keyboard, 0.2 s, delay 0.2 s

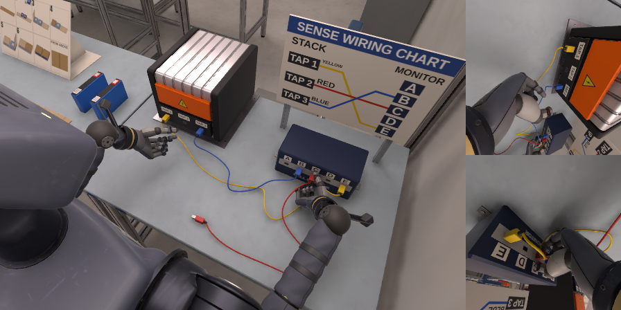R 248 778 490, 6 6 100, -20 98 -4, 13, tips 14 28 124, 15 68 126, 6 43 74, -10 40 66, -21 39 59. L -178 701 600, 90 15 40, 24 -96 -17, 14, tips 15 -27 124, 15 -67 125, 6 -44 75, -10 -40 66, -22 -39 59. Base. Camera 1692, 0 80 60, 100 -1 0

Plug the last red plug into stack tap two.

R> a4 r11 s23 k1 q3 l5 thumb 0 3 0
